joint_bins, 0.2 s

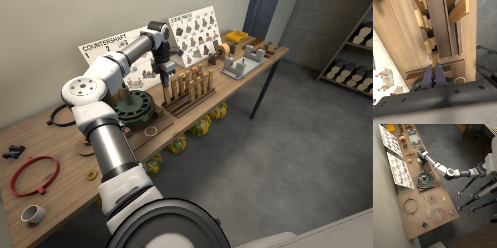R joints -25 100 91 66 80 93 21, 870 -89 976, 0 -1 -100, -88 -47 0, 7. Torso joints 630. Base. Camera 245 -20 1418, 63 -17 -76, -26 -96 0

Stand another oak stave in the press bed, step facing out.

129 131 126 126 126 131 129 0 128 128 128 128
